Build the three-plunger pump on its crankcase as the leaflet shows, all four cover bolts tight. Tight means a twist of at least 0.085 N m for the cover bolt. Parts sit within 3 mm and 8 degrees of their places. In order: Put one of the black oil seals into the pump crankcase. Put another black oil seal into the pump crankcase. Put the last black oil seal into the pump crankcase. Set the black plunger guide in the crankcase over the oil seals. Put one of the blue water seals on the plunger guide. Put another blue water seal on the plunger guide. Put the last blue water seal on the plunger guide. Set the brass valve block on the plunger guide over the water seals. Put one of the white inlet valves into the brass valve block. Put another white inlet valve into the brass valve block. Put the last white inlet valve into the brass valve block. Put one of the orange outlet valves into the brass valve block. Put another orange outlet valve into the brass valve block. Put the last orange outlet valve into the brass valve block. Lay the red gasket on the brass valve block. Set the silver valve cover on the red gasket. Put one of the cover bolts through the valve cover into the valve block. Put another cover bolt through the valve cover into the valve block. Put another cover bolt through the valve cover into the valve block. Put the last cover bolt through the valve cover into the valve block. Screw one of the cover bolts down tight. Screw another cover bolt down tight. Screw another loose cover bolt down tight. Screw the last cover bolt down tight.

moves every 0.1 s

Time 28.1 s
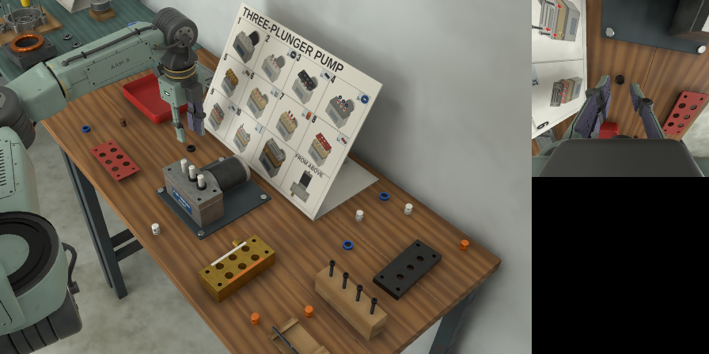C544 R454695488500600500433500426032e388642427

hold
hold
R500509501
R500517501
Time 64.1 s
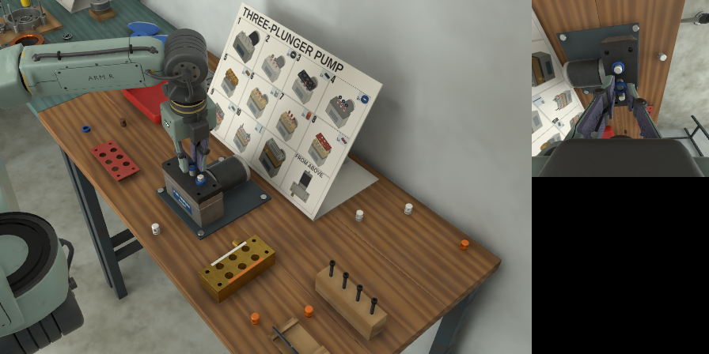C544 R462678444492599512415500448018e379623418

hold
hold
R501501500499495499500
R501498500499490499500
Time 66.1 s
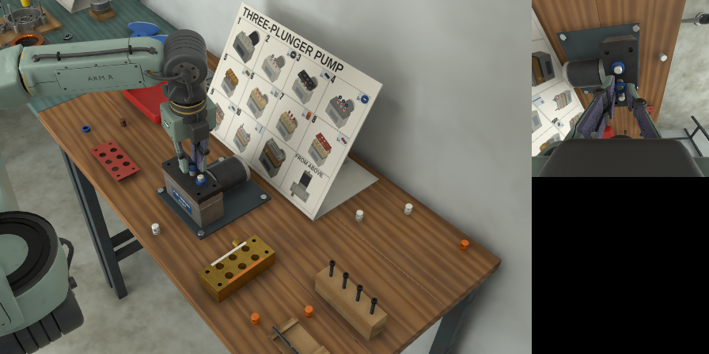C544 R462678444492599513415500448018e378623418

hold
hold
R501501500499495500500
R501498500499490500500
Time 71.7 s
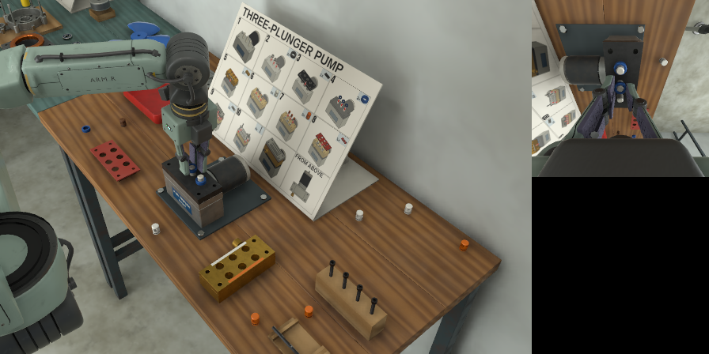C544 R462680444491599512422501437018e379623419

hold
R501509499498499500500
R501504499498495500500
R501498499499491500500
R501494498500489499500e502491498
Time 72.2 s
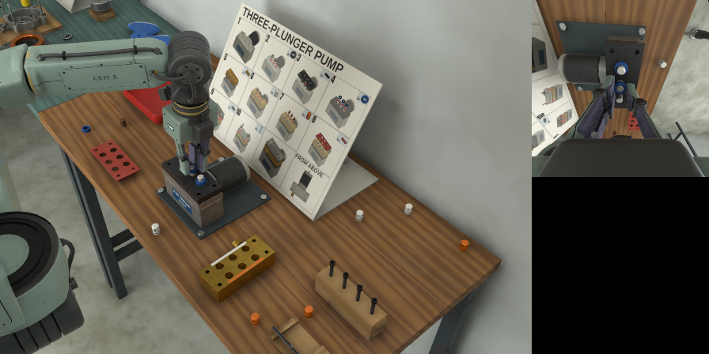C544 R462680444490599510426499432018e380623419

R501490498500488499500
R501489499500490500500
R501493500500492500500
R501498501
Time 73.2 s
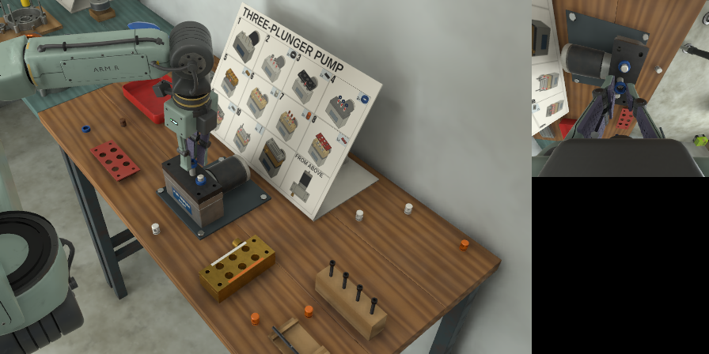C544 R463676444489599508438500422018e381620418

R501504500500506500500
R500504500500513500500
R500504500500516500500e496504499
R500504500500516500500
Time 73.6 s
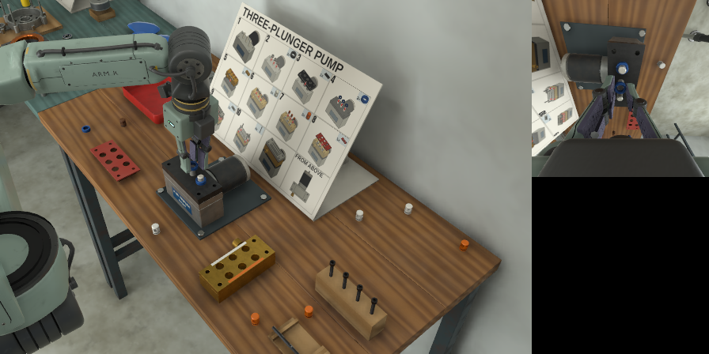C544 R463678444491599510424500434018e380622419

R499504500501516500500
R499505500500515500500
R500505501499509500500
R500505501
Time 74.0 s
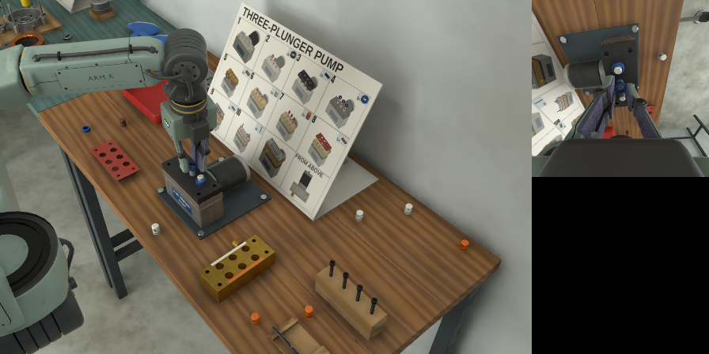C544 R462678444492599512414500448018e379624419

R500505501500501500500
hold
R501504501500498499500
R501501501500490499500
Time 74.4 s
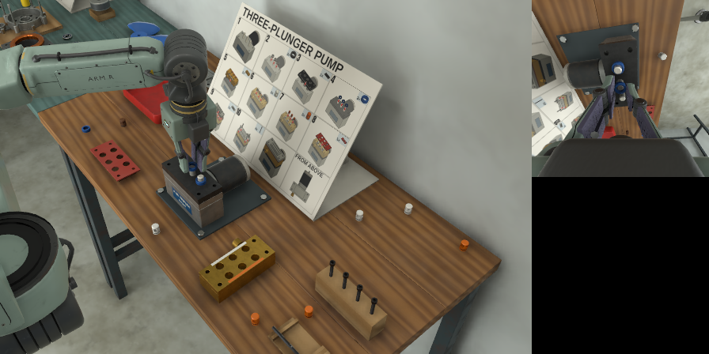C544 R462678444492599512415500447018e379624418

R501497501500482500500e504490499
R501494500500476500500
R500493500500476500500
R500497500500484500500
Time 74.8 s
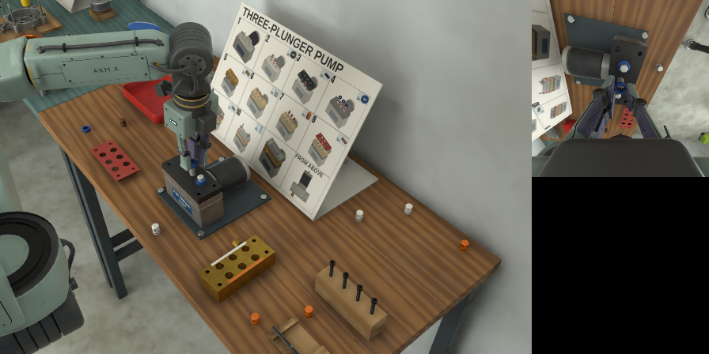C544 R463676444489599509437500423018e381620418

hold
hold
hold
R499501499
R499503499500501500500
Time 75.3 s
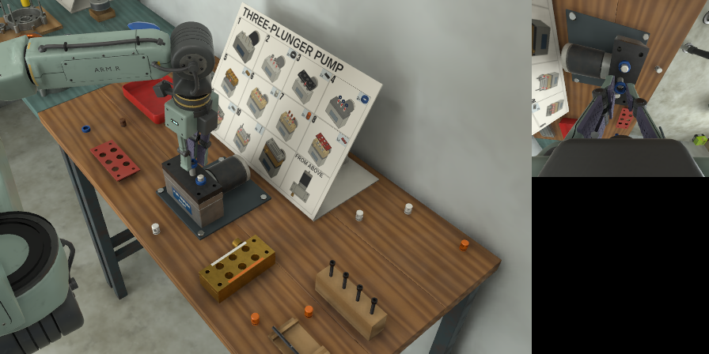C544 R462676444489599509438500421018e381620418

R500504499500507500500
R500504500500513500500e496505500
R499504500500516500500e495505499
R499504500500516500500e495505499
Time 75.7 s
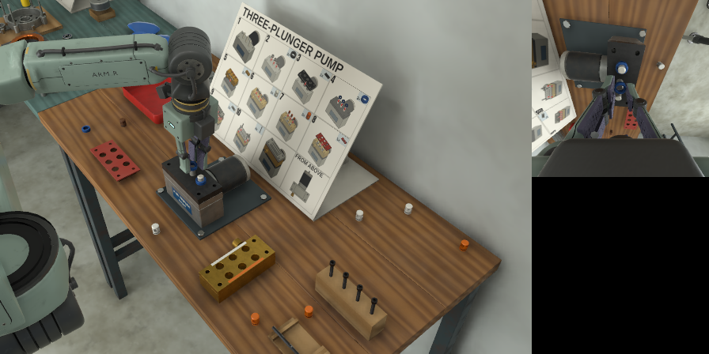C544 R462678444490599511426500432018e380622418

R500504499500516500500e495507500
R500505499499515500500e495507500
R500505499499510500500
hold
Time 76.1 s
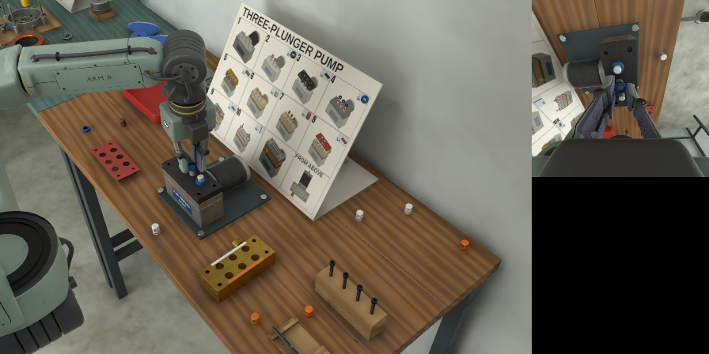C544 R462678444493599513414501448018e378623418

hold
R500501499499495500500
R500498499499489500500
R500496499499485500500
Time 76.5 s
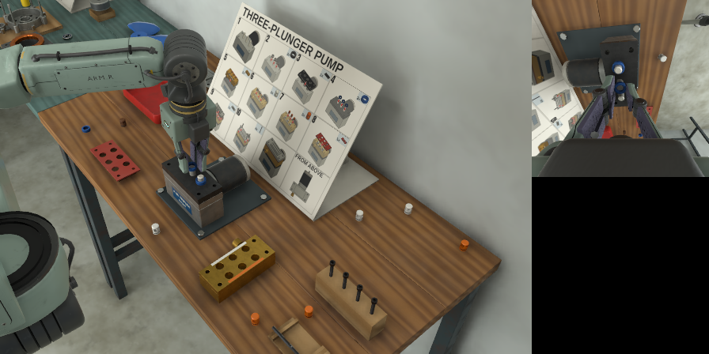C544 R462678444492599512418500442018e379623418

R500495499500483500500
R501495501500482500500e506491500
R502497502500483500500e506491500
R501499501500489500500
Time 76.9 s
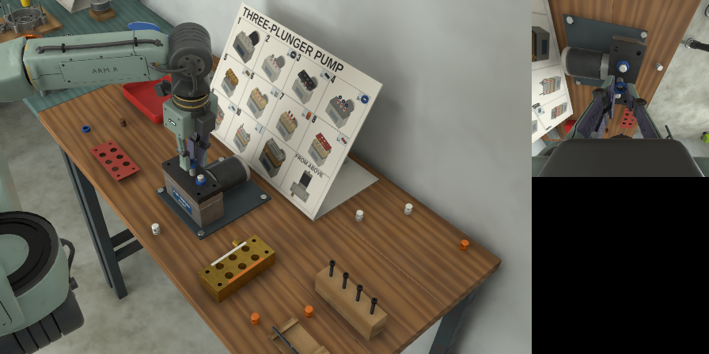C544 R462676444489599509435500424018e381620418

hold
R500500500
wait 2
R501501499
R502503498500501500500
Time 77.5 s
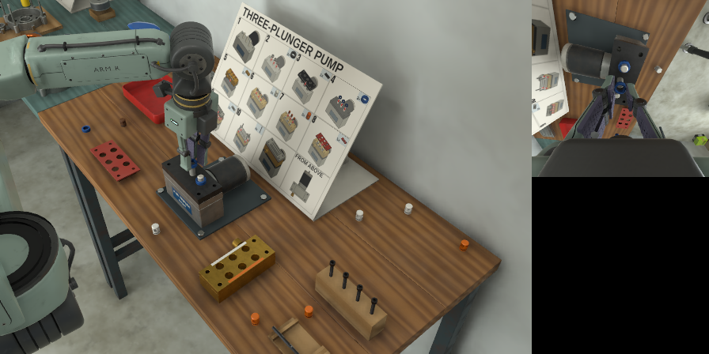C544 R463676444489599509438500421018e381619418

R501504499500507500500
R500504500500513500500
R500504500500515500500
R500504499500516500500e495505499
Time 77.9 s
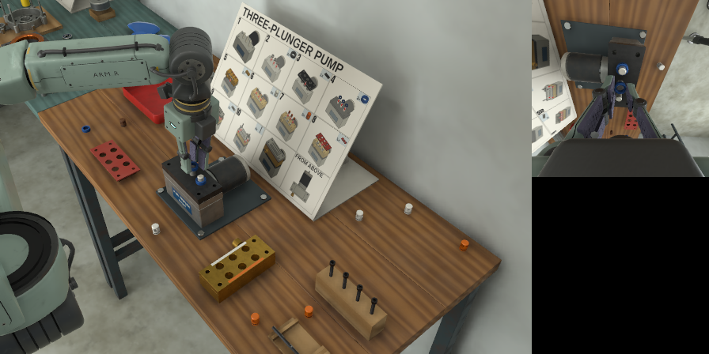C544 R463678443490599511427500432018e380622419

R500504499500516500500e495505499
R500506500499515500500e495507500
R500506500499510500500
hold
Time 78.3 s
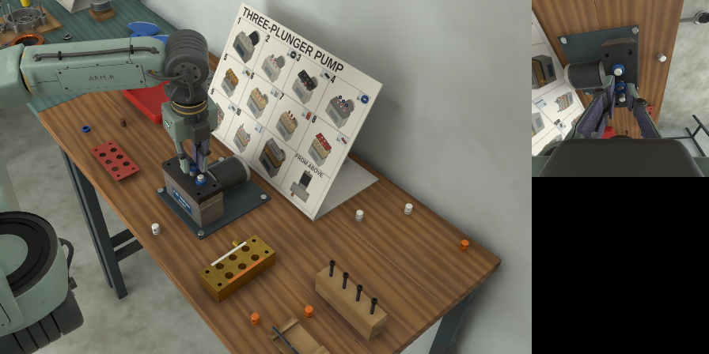C544 R463678443492599512414500448018e379623419

hold
R500503501499495499500
R500499501499489499500
R500497501500485500500
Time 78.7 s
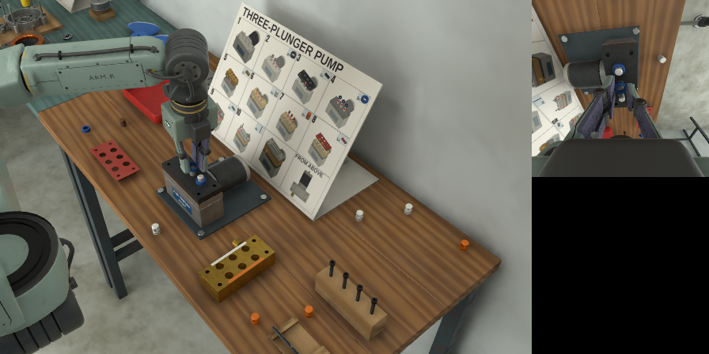C544 R463678443492599511418500443018e379623419

R500496501500482500500
R500496501500481500500e505490499
R499497502500483500500e504490498
R500498501500490500500
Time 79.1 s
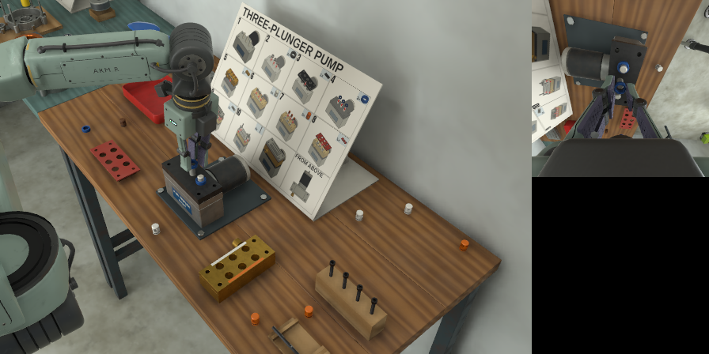C544 R463676444489599509436500423018e381620418

hold
hold
hold
R499502501
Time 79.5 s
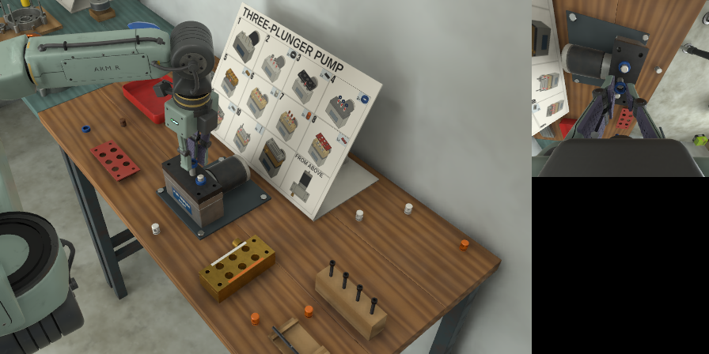C544 R463676444489599509438500422018e381619418

R498503502500501500500
R498504501500506500500
R499504500500513500500
R499504500500516500500
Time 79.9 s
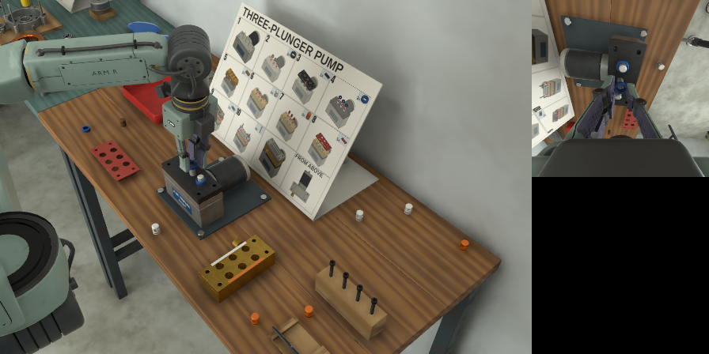C544 R462678444490599510428500430018e380621418

R499504500500516500500
R499504500500516500500e495504499
R499505500500515500500
R500502500500509500500
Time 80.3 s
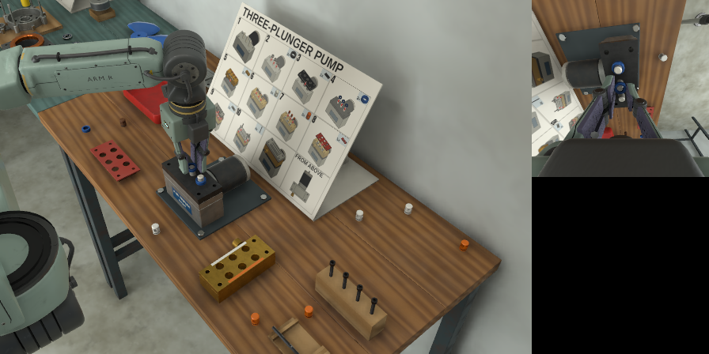C544 R462679444493599512415500448018e378624418

R500501500
hold
hold
R500503500500492500500
R501506500500486500500
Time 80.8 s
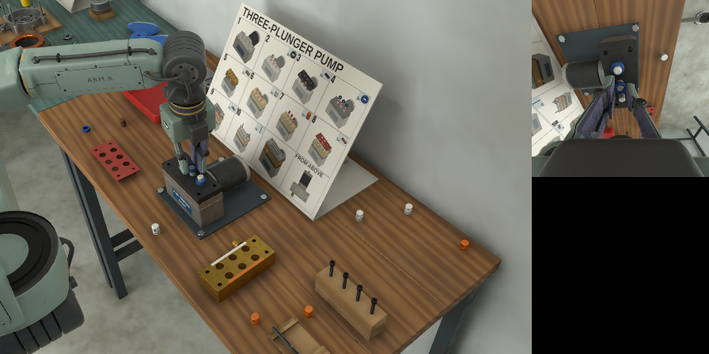C544 R462679444493599512416500445018e378624418

R501508499500489500500
R502509499
R502509499
hold
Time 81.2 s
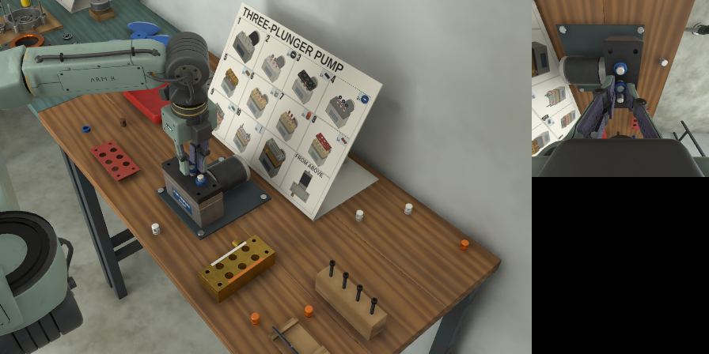C544 R462680444491599512422500437018e379624419

R501509499499500500500
hold
R501508499
R501504500497500498500
R500501501495500496500
R500500501494500495500e493507498
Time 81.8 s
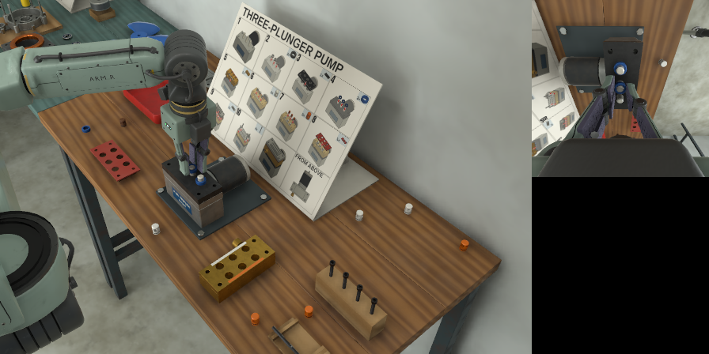C544 R462680444494599508422500437018e378625419

R500500501495500495500
R500502501497496497500
R500503501499493499500
R500505500500495500500
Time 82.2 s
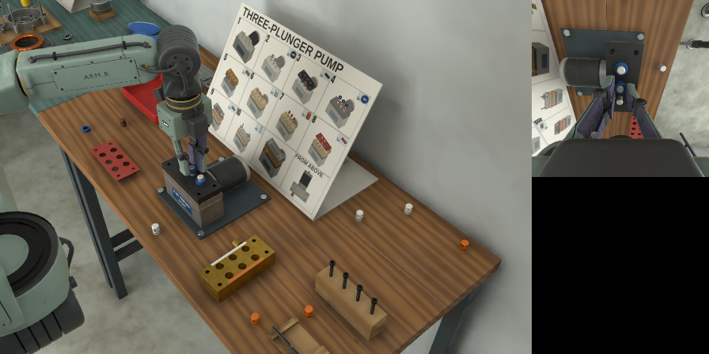C544 R462680445498600503426500433018e376627418

R500505500500499500500
R500505500500503500500
R500505500500507500500
hold
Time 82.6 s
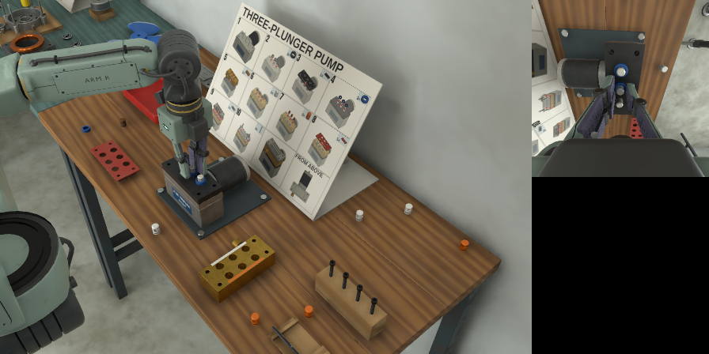C544 R462682445498600503423500436018e376629419

hold
hold
R500501500500500500515
R500501500500500500511
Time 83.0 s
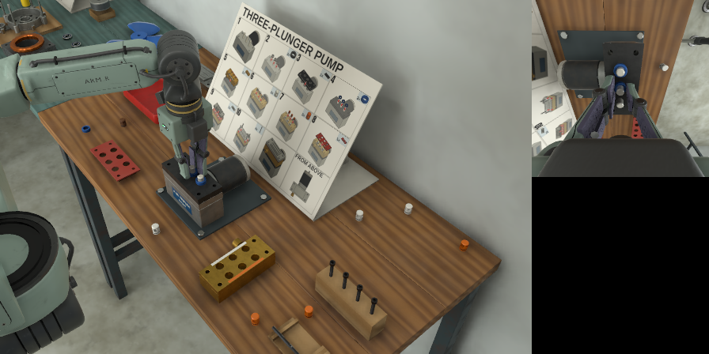C544 R462682444498600503422500437019e376629419

hold
hold
R500493500
R500481500e501488497
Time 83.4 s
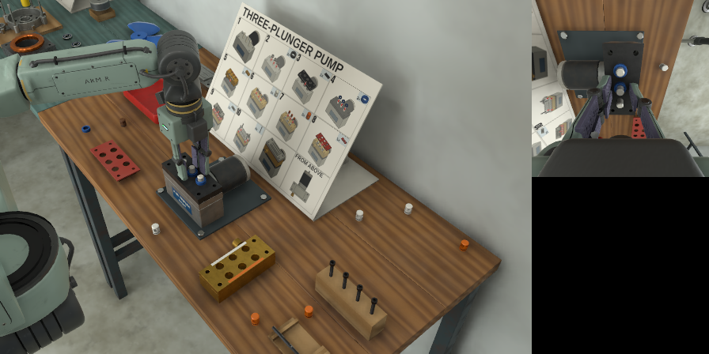C544 R462682445498600503422500437029e376629419

R492477507500500500503e498488495
R477483520499499500500e489495491
R466494530499498500500e483505490
R461502534499497500500e482509490
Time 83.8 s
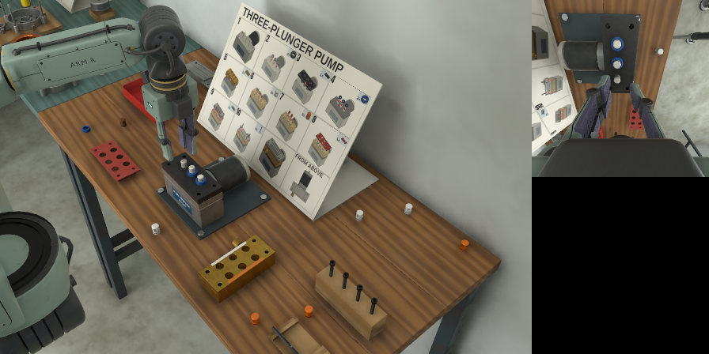C544 R453675452498600502423500436032e372626415

R461508534499497499500e484509491
R460511535e485511492
R460512535500498500500e487512493
R462511534500497500500e491510495
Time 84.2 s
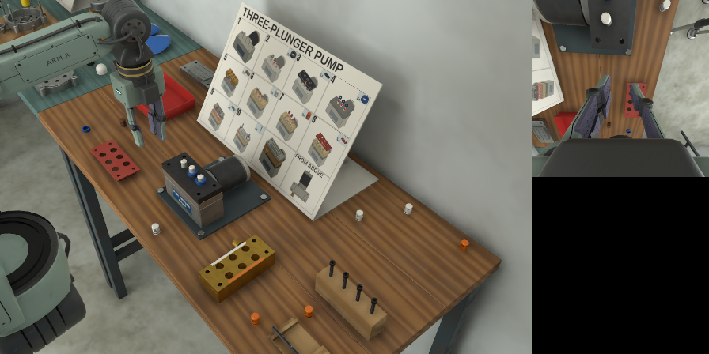C544 R436679467499600501426500433032e366631412

R461511534500497500500e493508496
R461511534500498500500e495509498
R460511535500497500500e498508500
R461511534501497500500e501507503
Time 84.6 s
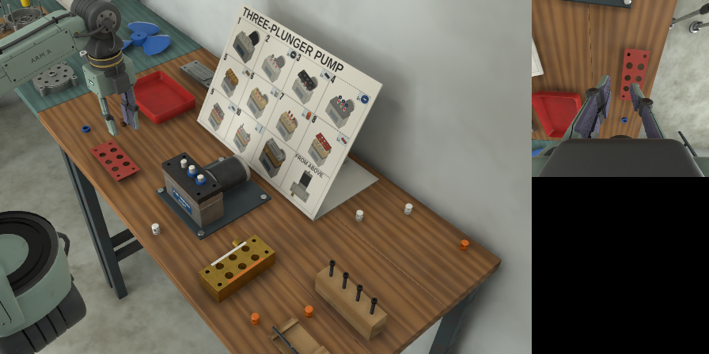C544 R419683481500600499428500430032e364635411

R461511535501497500500e503507504
R461512535e506507507
R463512534501498501500e509506509
R467511532501498501500e512504510
